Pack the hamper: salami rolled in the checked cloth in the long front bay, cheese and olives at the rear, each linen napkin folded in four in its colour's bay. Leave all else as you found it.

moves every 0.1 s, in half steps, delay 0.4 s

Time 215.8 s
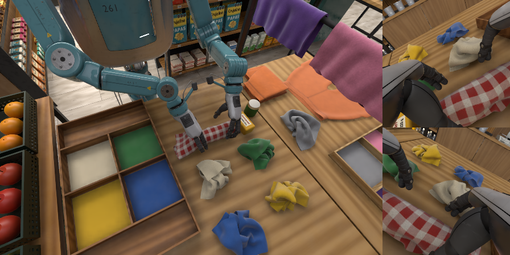C557 R512649330526596512542500409094t515492624i521601626m504602626e418586353 L537648341474596487458500591089t515506624i521401626m504401625e522610439

Re499502503 L500510500
hold
hold
hold
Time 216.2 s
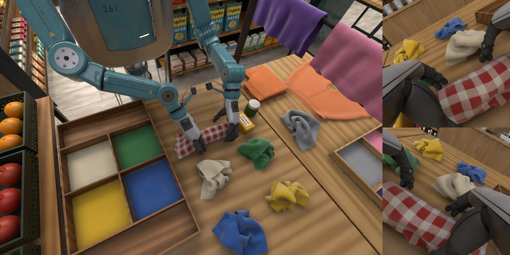C557 R512653330526596512541500409094t515492624i521601626m504602626e418586353 L537653341474596487458500591089t515506624i521401626m504401625e521611439

Rt500505500i500496499m500496499 Lt500494500i500504500m500505500
hold
Rt500504500i500497500m500496500 Lt500495500i500504500m500505500
Rt500504500i500495500m500495500 Lt500495500i500504500m500505500
Rt500505500i500494500m500495500 Lt500494500i500504500m500505500
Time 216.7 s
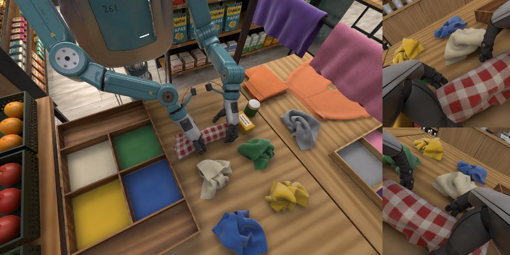C557 R512654330526596512541500409094t515493624i521601626m504601626e419587354 L537654341474596487458500591089t515505624i521401626m504402625e521611439

Ri500496500m500495500 Li500504500m500505500
Rt500504500i500495500m500495500 Lt500495500i500504500m500505500
Rt500504500i500495500m500495500 Lt500495500i500504500m500505500
Rt500504500m500495500 Lt500495500i500504500m500505500
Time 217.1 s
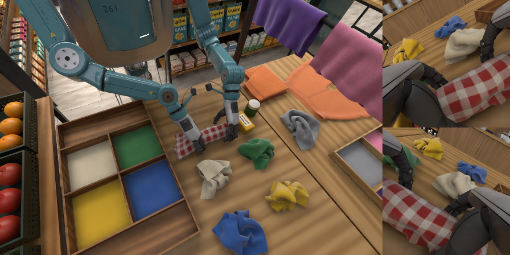C557 R512654330526596512541500409078t515500625i521592625m504594625e419587354 L537654341474596487458500591073t515497624i521408626m504410625e521611439

Rt500504500i500495500m500495500 Lt500496500i500504500m500505500
Rt500504500i500495500m500495500 Lt500496500i500504500m500505500
Rt500504500i500495500m500495500 Lt500496500i500504500m500505500
Rt500504500i500495500m500495500 Lt500496500i500504500m500505500
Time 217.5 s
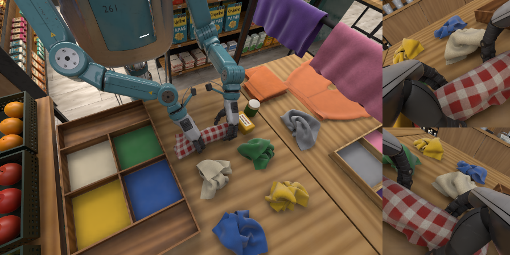C557 R512654330526596512541500409069t515504625i521587625m504589625e419587354 L537654341474596487458500591063t515491624i521412626m504415625e521611439

Rt500504500i500495500m500495500 Lt500496500i500505500m500505500
Rt500504500i500495500m500495500 Lt500496500i500505500m500505500
Rt500504500i500495500m500495500 Lt500496500i500505500m500505500
Rt500504500i500495500m500495500 Li500505500m500506500
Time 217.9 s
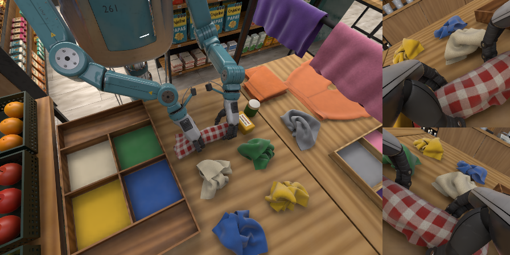C557 R512654330526596512541500409057t515510625i521582625m504582625e419587354 L537654341474596487458500591051t515486624i521418626m504421625e521611439

Rt500504500i500495500m500495500 Lt500496500i500506500
Rt500505500i500494500m500495500 Lt500500499i500506500m500507499
Ri500494500m500495500 Lt500499500i500507500m500507499
Rt500501500i500493500m500494500 Lt500499500i500507499m500507499
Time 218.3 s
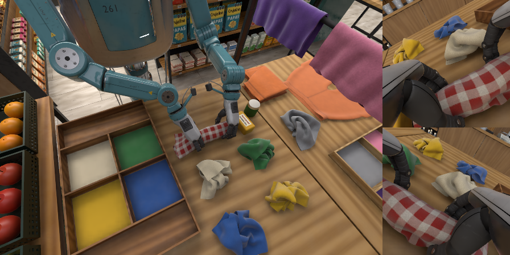C557 R512654330526596512541500409047t515514625i521577626m504576625e419587354 L537654341474596487458500591046t515485625i521423626m504425626e521611439

Ri500498499 Lt500498500i500508499m500507499
Rm500493499 Lt500498500i500508499m500507499
Rt500502499m500493499 Lt500498500
Rt500502500m500496499 L500500500i500501500m501506500
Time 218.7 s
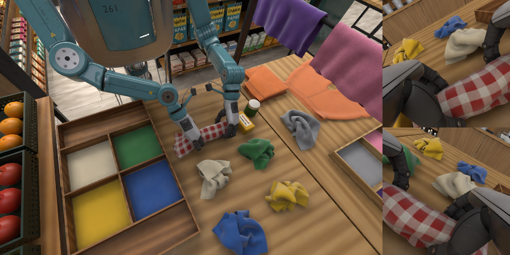C557 R512654330526596512541500409046t515512625i521574626m504573626e419587354 L537654341474596487458500591046t515489625i521428626m504429626e521611439

Rt501511499i500495499m500496498 Lt500497500m501506500
Rt502521498i499489498m501493497 Lm500507499
Rt502528496i499485497m501490497 Lt500488499i500508498m500505497
Lt501479498i500514496m500508496
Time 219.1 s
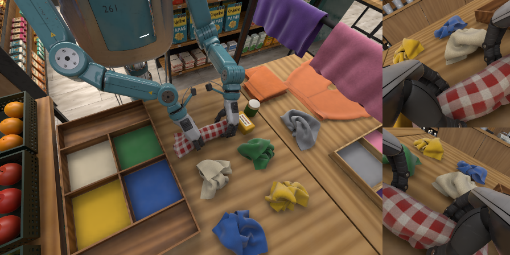C557 R512654330526596512542500409047t515509624i521573625m504570626e419587354 L537654341474596487458500591046t515493624i521431626m504433626e521611439

R500500500t502527495 Lt501471496i499518495m501510495
Rt502527495i500485496m500489496
L500498500500502500500t501472496
Rt502527495i500484496 Lm500510496
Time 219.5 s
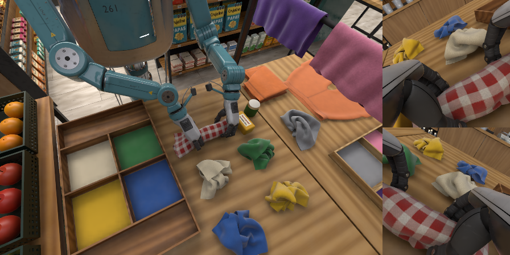C557 R512654330526596512541500409044t515512624i521572625m505570626e419587354 L537654341474596487458500591044t515492624i521432626m504433626e521611439

Li500518495
hold
Lt501472496
Lm501511497
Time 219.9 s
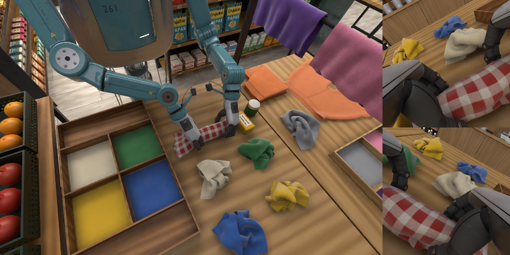C557 R512654330526596512541500409044t515512624i521571625m504571626e419587354 L537654341473596488458500591043t516491624i521432626m504434626e521611439

R500494500500498500500 L500492500
R498484501 L500482500
R498470501 L498470501500500500500m500511496
R497458504 L496458502t501471496
R494452505501498497500 L492452502
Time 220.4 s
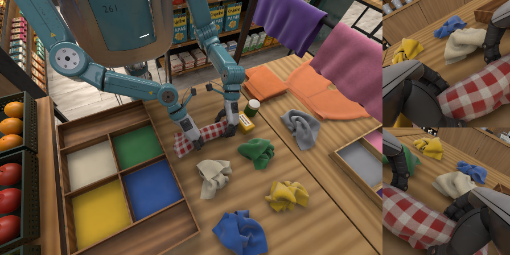C557 R512654330526596512542500409044t515512624i521571625m504570626e418587353 L537654341474596488458500591042t516491624i521433626m504434626e521611439

R488452506 L488450504
R480454510 L480452506
R472454512e471484475 L473452509i499518495
R466460513 L465460511
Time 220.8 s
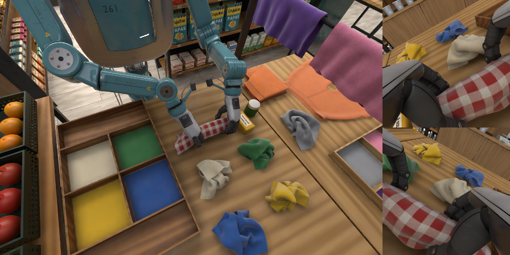C557 R511646330527596512542500409044t515512624i521572625m504570626e415585350 L536646341474596488458500591042t516491624i522433626m504435626e522610439

R464470512 L463468510
R463482510501500502500 L461480511i499518494
R462490509 L462488509
R461494507 L459494508
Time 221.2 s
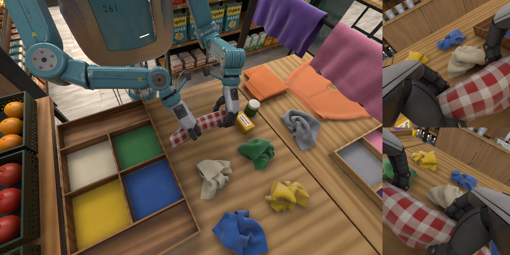C557 R506637332528595512542499409044t516512624i521572625m504570626e410583346 L532637343474596487458500591042t515491624i522433626m504435626e522610440

R459496508 L457494509
R456496507 L456494507
R454496506e456496489 L454496506
R452496507e456494489 L451496505
